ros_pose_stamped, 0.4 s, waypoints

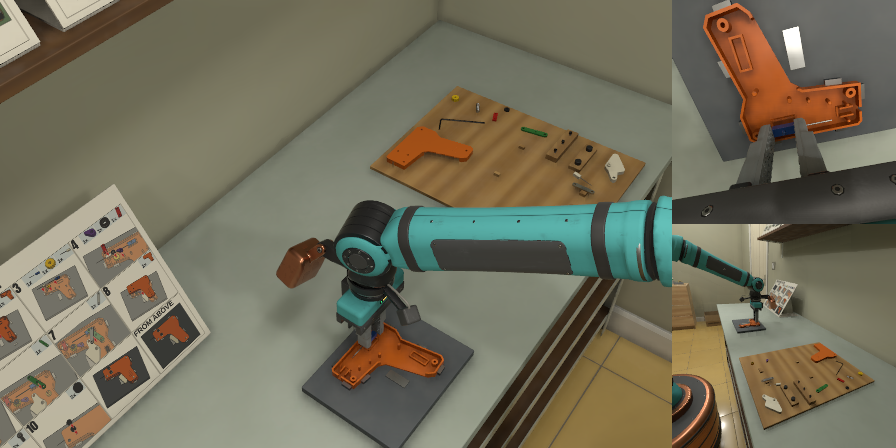R 534 324 49, 0 0 -100, -34 94 0, 22. Camera -66 717 1060, 60 -34 -73, -53 -85 -4
pose: {position: {x: 0.5343, y: 0.3243, z: 0.0490}, orientation: {x: -0.174, y: 0.985, z: 0.001, w: 0.001}}
gripper: {position: 0.0224}

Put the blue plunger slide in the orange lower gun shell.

pose: {position: {x: 0.5342, y: 0.3252, z: 0.0415}, orientation: {x: -0.182, y: 0.983, z: 0.000, w: 0.000}}
gripper: {position: 0.0175}
